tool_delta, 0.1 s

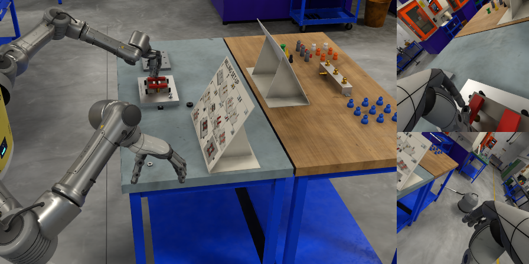R -107 774 986, 0 100 0, 99 0 16, 104, tips 9 -10 133, 25 112 135, 7 113 135, -11 113 131. L -194 953 1971, 0 100 1, -35 2 -94, 4, tips 17 -36 122, 18 -65 124, 7 -48 68, -11 -47 61. Base. Camera 1035, 0 54 84, 100 0 0

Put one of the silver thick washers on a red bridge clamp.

R500500500500500500500 L501500505500500500496t499494498i501506497m500500500r501500500 B500500500
